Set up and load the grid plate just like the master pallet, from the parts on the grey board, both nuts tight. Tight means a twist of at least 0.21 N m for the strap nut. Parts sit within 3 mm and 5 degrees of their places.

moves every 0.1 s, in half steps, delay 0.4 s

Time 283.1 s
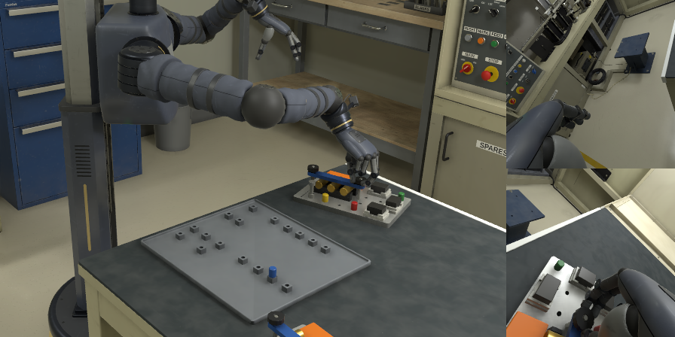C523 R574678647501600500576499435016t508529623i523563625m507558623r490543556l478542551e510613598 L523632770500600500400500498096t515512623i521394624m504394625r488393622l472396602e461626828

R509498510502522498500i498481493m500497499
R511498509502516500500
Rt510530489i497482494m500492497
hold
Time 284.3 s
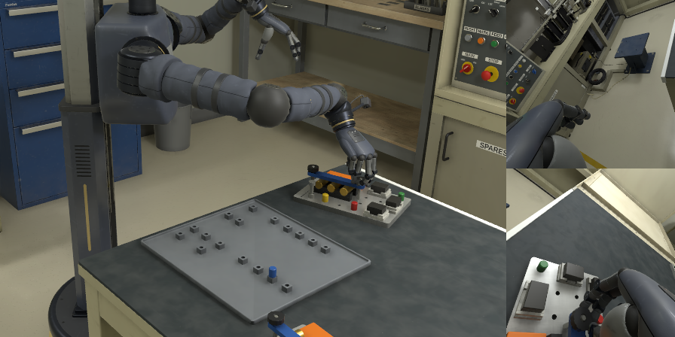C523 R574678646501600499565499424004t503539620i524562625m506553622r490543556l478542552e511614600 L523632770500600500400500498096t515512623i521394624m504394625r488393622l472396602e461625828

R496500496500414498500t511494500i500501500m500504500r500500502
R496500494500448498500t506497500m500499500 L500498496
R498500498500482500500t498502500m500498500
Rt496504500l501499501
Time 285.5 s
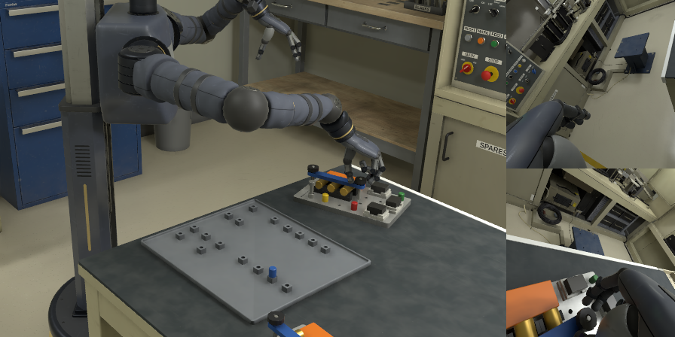C523 R575677648502600500599498511031t515523625i524569626m506570625r490540566l479539560e500611584 L523632770500600500400500498096t515512623i521394624m504394625r488393622l472396602e461626828

Rt502520494i498493497m500493496r500500497l500500498
Rt503531489i498488495m500488494l500500497 L500500500
R500500500t504532488i498486495m500486494r500500497
Ri498485495r500500497l501501497
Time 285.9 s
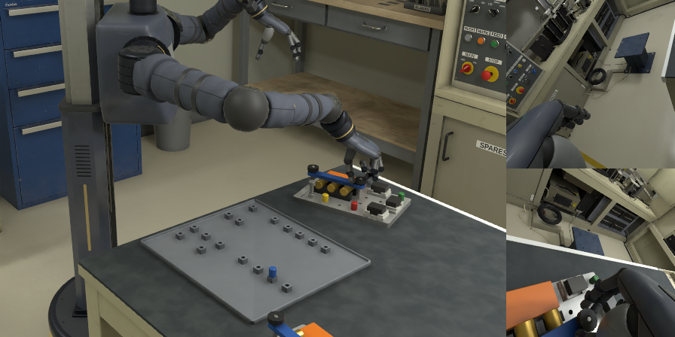C523 R575677649502600500599498511024t515524625i524563626m506565626r490540566l479539560e500611584 L523632771500600500400500498096t515512623i521394624m504394625r488393622l472396602e461625828

R502500500500510500500r500500497
R502500500502522500500i497486495m499486494r500500497l501501498
R502500500502528500500r500500497l500500498
R502500500500528500500e515496517
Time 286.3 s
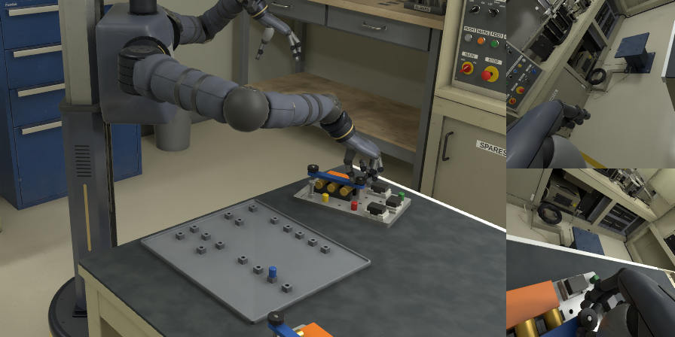C523 R575677648501600500599499511021t514528624i524562625m506565625r490540562l479539556e500611584 L523632771500600500400500497096t515512623i521394624m504394625r488393622l472396602e461625828

R502500498498528500500t508531488r500501497l500500498
R502500498500528500500
R500500498500528500500
R502500498500528500500t510531488m499485493r499501499l500501499
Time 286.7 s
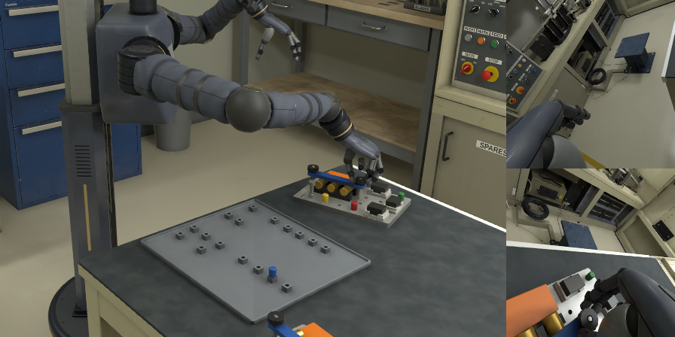C523 R575677649501600501600499495021t511528624i524562625m506565625r491540559l479540554e501612585 L523632771500600500400500497096t515512623i521394624m504394625r488393622l472396602e461625828

R502500494500528500500
R500500492500528500500
R500500492500526500500t505530489i498489496m500483493r500502499l500501499
R500500492498526500500
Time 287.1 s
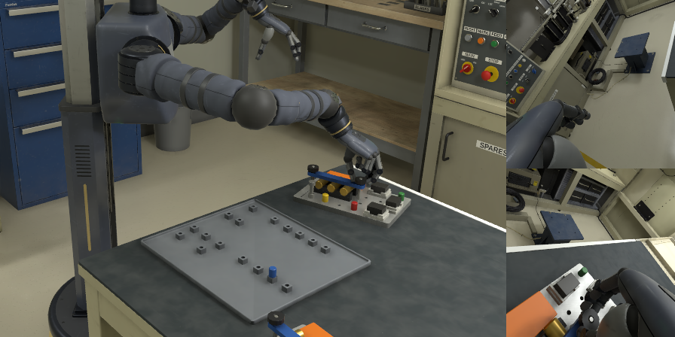C523 R575677649502600501597499475019t515529624i524561625m506566625r491541557l479540552e504612589 L523632771500600500400500497096t515512623i521394624m504394625r488393622l472396602e461625828

R497500490498518502500t500525490m500482492
hold
R495500488t498524490m499481492 L500498496
hold
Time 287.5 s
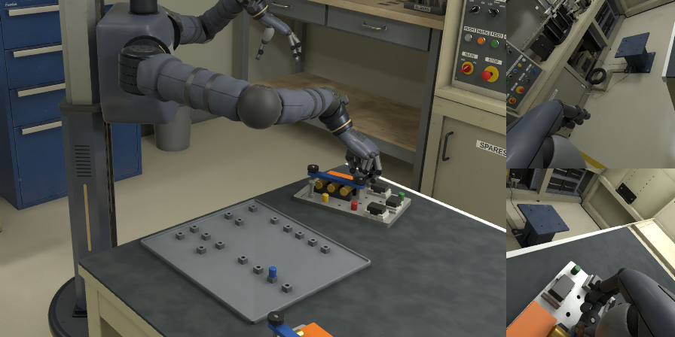C523 R575677650502600501589498455015t520532623i523558624m506566625r490543556l478542551e507613594 L523632771500600500400500497096t515512623i521394624m504394625r488393622l472396602e461625828

R495500488498500500500t498519493i499494497m499485494
R495500486498492500500t499507498i500498499m500495498
R495500484500480500500t500499500i500501500m500501500e485492477
R495500486498456500500t500498500i499502500m500502500e474490463
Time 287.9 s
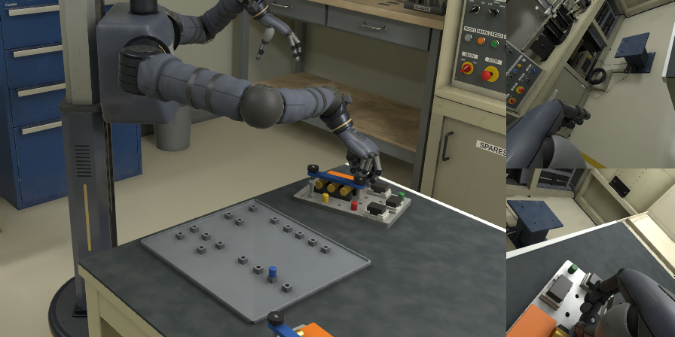C523 R575677650502600501588499453015t519532623i523558624m507566625r490543556l478542551e508613594 L523632771500600500400500497096t515512623i521394624m504394625r488393622l472396602e461625828

R497500490498430500500t499498500i499502500m500503500e463490452 L496498498
R500502492498418500500t498497500i499502500m500504500e461488452
R500500492498420500500t495493500i500509500m500505500r500498504l500498504
R500500496500450500500t493493500i500511500m500502500l500499503 L502500500
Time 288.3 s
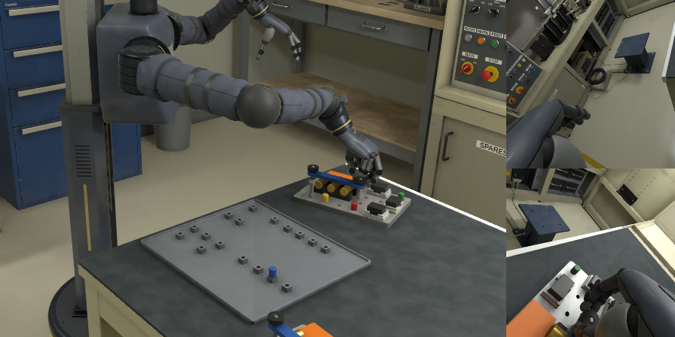C523 R575677649502600501594498465019t522530624i524560625m507567625r490543556l478542551e506612592 L523632771500600500400500498096t515512623i521394624m504394625r488393622l472396602e461626828

R502498498t493494500i500509500r500498506l501498506
Rt497498501i500503501l500500503
Rt500501501i500499501r500500504l500500503
Rt501505500i500497500m499495500r500500504l501499503
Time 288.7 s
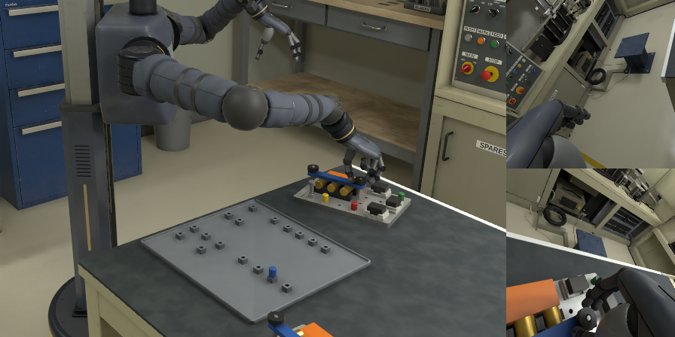C523 R575677648501600500598499520032t519524624i524568625m507572625r490542558l478541553e500610584 L523632771500600500400500498096t515512623i521394624m504394625r488393622l472396602e461626828

Rt501507500i500494500l501499503
R498502500t500506500i500494500m500495500
Rt500500499i500495500m500495500
Rt500499500i500494500m500495500
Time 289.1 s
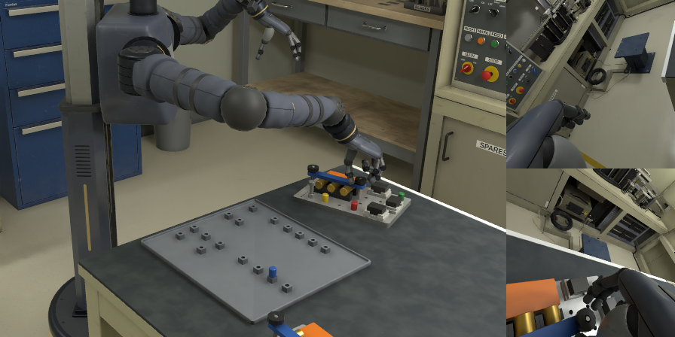C523 R575677648502600500597498523037t515521625i524573626m507572625r490541564l478540557e499610583 L523632771500600500400500498096t515512623i521394624m504394625r488393622l472396602e461626828

Ri500494500m500499500
Ri500494500
Rt501507498i499496498m500496498
Rt502519495i499492497m500490496r500500497l500500498
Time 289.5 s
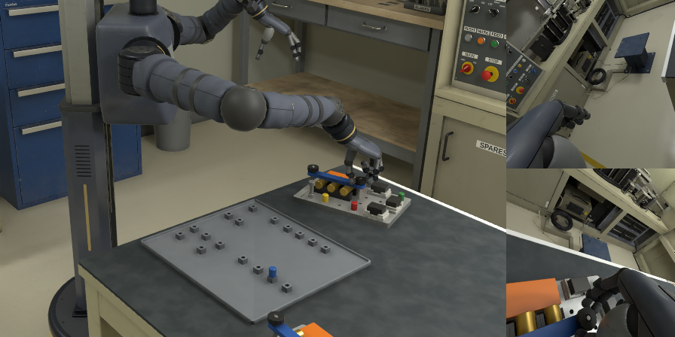C523 R575677648502600500597498523026t515524624i524566626m506566626r490541566l479539560e499610583 L523632771500600500400500498096t515512623i521394624m504394625r488393622l472396602e461626828

Rt503528491i498487495m499486494
R500498500500506500500t501521494i498489496m499489496r500500497l501500497
R500498502500540500500r500500497
R500500500500578500500m500490496r500500497l501501497
R500500498502596500500t504522493i498489496m500489495r500500497
R500498498502600500500t510525492i498488496m500487494r500500497l500500498
